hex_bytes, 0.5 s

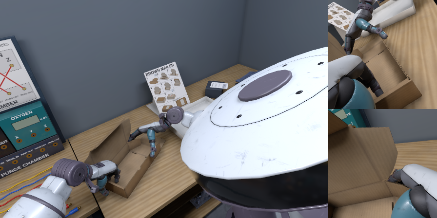R -187 754 735, -41 64 -65, -78 13 61, 119, tips 22 -27 144, 30 144 145, 6 143 147. L -292 762 544, -2 100 2, -46 1 -89, 29, tips 21 -23 153, 22 -91 155, 8 -54 95. Base. Camera 808, -5 57 82, 100 9 0

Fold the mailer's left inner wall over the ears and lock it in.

8008008008008008000008008008008008008008008008008067F878A800800800DB880579D80081287A80180882376A800800800
